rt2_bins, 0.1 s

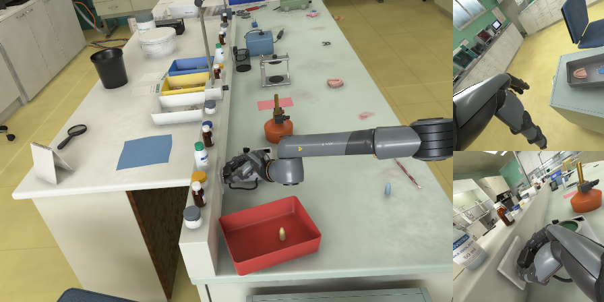R 549 -864 73, 65 -63 -43, -71 -70 -4, 35, tips 14 18 123, 25 69 124, 6 70 125, -14 43 56. L 606 -13 260, 0 0 -100, -100 0 0, 96, tips 17 13 122, 29 -106 123, 6 -107 125, -18 -107 121. Camera 1103 -117 792, -50 -66 -56, -73 67 -14

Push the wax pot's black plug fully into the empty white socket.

0 128 128 128 128 128 128 135 128 127 128 128 132 128 128 132 128 128 128 130 128 128 128 128 128 128 0 128 128 128 128 128 128 128 128 128 128 128 128
